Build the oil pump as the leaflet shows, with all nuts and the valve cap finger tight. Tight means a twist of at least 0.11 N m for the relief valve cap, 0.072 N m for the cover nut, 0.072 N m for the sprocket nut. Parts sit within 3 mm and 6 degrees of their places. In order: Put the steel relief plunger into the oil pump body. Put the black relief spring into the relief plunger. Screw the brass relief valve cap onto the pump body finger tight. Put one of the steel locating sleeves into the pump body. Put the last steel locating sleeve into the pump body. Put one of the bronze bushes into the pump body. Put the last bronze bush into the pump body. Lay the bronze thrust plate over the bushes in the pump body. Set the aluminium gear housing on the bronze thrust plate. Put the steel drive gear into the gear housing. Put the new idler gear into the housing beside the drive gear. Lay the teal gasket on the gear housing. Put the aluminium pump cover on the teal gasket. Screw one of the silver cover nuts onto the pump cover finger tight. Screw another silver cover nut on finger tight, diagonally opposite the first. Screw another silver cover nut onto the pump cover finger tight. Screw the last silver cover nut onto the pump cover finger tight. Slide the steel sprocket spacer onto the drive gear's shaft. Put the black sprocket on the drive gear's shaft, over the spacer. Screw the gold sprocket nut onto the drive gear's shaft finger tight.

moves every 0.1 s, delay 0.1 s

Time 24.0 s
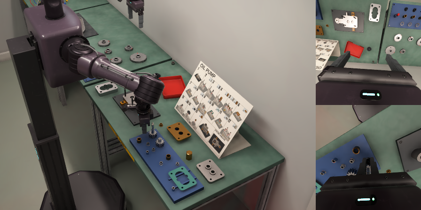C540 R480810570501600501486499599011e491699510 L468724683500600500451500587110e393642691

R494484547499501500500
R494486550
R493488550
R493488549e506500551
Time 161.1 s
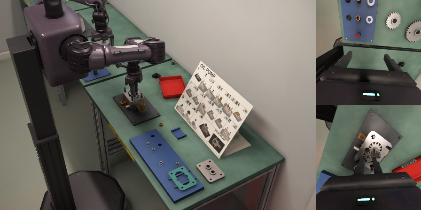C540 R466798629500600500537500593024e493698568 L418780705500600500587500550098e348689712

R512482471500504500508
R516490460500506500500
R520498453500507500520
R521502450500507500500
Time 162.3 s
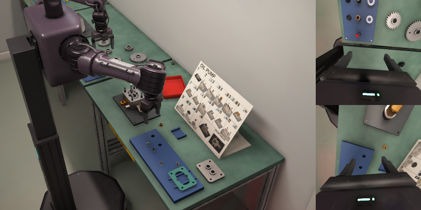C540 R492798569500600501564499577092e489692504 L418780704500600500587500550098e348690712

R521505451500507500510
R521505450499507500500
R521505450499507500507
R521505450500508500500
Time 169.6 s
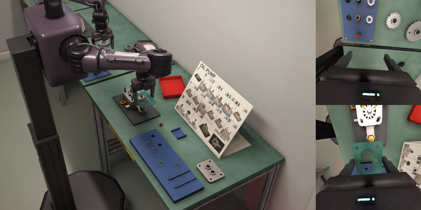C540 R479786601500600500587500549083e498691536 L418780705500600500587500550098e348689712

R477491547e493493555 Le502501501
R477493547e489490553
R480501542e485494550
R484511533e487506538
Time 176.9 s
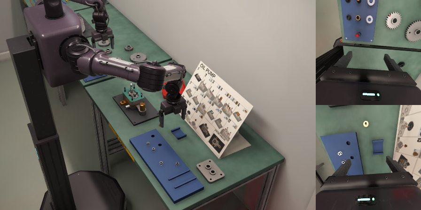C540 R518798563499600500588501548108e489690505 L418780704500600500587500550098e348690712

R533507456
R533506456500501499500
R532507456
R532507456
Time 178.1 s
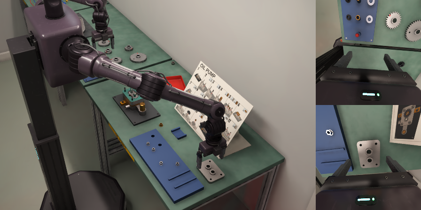C540 R556810513499600500588500548108e491702510 L418779704500600500587500550098e348690712

R498502500
hold
hold
R499499500
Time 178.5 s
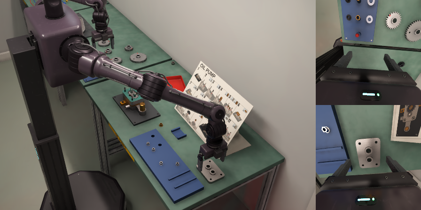C540 R556812513500600500588500548108e491702511 L418780704500600500587500550098e348690712

hold
R499502501
R498506502
R498512502
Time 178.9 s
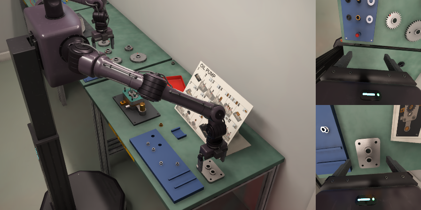C540 R556813513500600500588500548108e491703511 L418780704500600500587500550098e348690712

R498517502
R498519501
R499518500
R499514500
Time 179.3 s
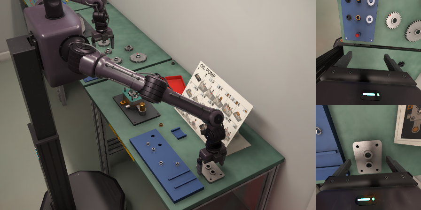C540 R556822514500600500588500547108e492710517 L418780704500600500587500550098e348690712

R498508500
hold
R498500500
R498499500500501499460
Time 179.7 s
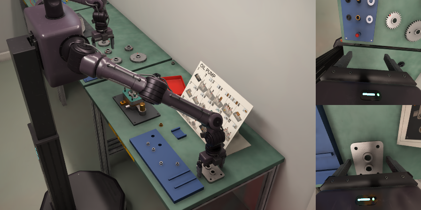C540 R556824514500600500588500547108e492712518 L418780704500600500587500550098e348690712

R498499500500501500460
R499498499500500500460
R498499500
hold
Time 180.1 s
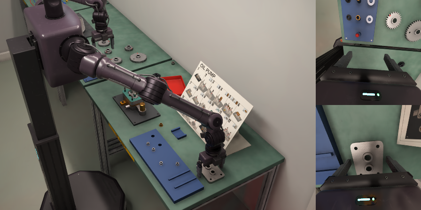C540 R556824514500600500588500547096e492712518 L418780704500600500587500550098e348690712

R498499500500500500460
R498498500500500500460
R498498500499500500490
R498498500500500500490
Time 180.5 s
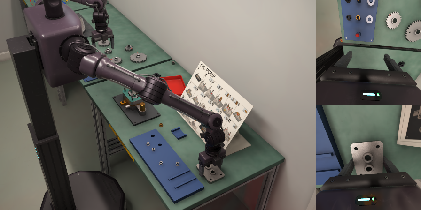C540 R556824514500600500588500547083e492712518 L418780704500600500587500550098e348690712

R498499500500500500490
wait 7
R498498500
R497498501
hold
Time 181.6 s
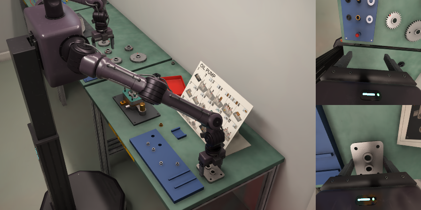C540 R556824514500600500588500547083e492712518 L418780704500600500587500550098e348690712

hold
hold
R497493501
R496487504
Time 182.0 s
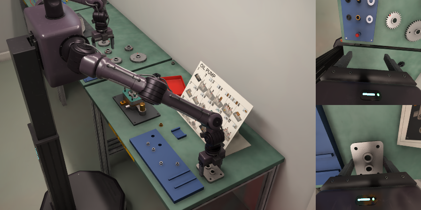C540 R556824514500600500588500547083e492712518 L418780704500600500587500550098e348690712

R492480509
R486474516
R479473525
R473476534
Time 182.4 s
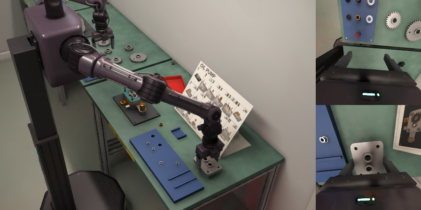C540 R550814522500600500588500547083e489702507 L418779704500600500587500550098e348690712

R469480539e495485487
R467483542e498489493
R466486543e499494497
R467487543e501497501
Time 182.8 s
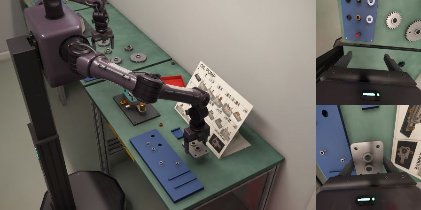C540 R537807540501600499588500547083e487697502 L418780704500600500587500550098e348690712

R467487542e504497506
R466487542
R466486542500499500500
R466487542
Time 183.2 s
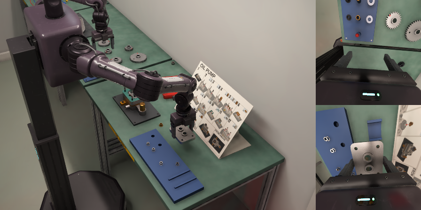C540 R524803556500600499588500547083e488696503 L418780704500600500587500550098e348689712

R467487543
R466487542e511500522
R467487541e512499527
R467487541500499500500e512499530
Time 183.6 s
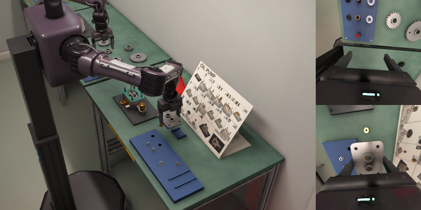C540 R508797578501600499588500548083e493696513 L418780705500600500587500550098e348690712

R467487542e512499535
R467487542e510501536
R467486541501499501500e508500539 Le503498500
R466487541e507494544
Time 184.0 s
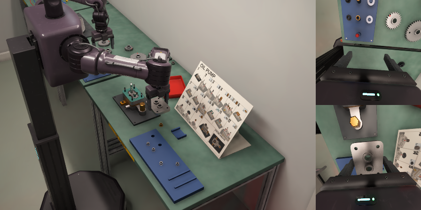C540 R493791597500600500587500549083e497695529 L418780705500600500587500550098e348689712

R467488540e505489550
R467487542e502486552
R467488541e497487552 Le504498500
R467489541500499500500e493490551
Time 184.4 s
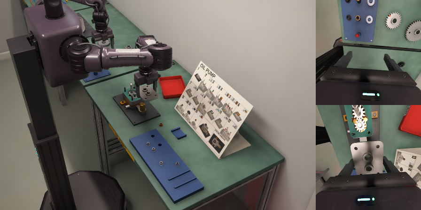C540 R479787616500600500587500549083e498690551 L418780705500600500587500550098e348690712

R468492539e489488550
R470495537e487492545
R476500530e488501535
R482507520e490506526
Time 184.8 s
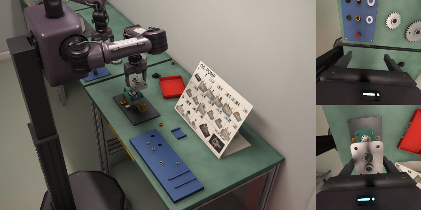C540 R466785633500600499587500549083e493688570 L418780705500600500587500550098e348690712

R490511511 Le503500501
R496513504
R498510499
R500505499
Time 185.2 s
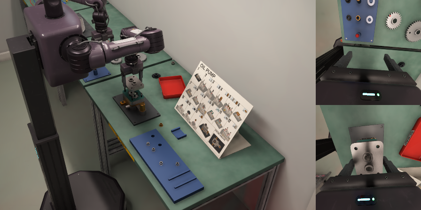C540 R464791636500600499587500549083e491691575 L418780705500600500587500550098e348690712

hold
hold
hold
hold
hold
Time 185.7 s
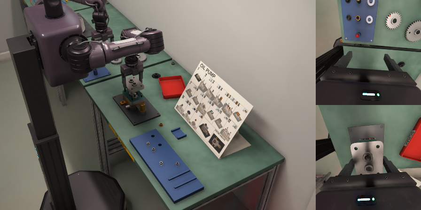C540 R464792636500600499587500550083e491692575 L418780705500600500587500550098e348690712

hold
R500499497
hold
R500498497
R500498498
hold
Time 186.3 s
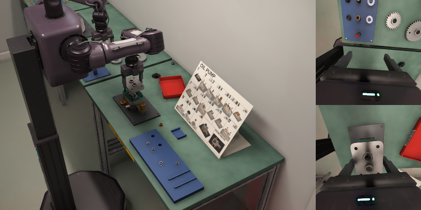C540 R464792636500600499587500549083e491692574 L418780705500600500587500550098e348690712

hold
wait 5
R499499498
R498499497
R498500496501499500500
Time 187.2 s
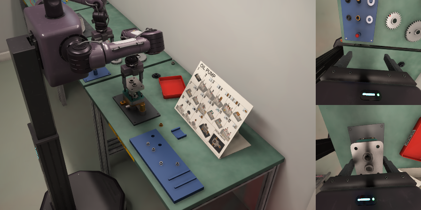C540 R464792636500600499587500549083e491692574 L418780705500600500587500550098e348690712

R498502497
R499504498
R499504499
R500504499
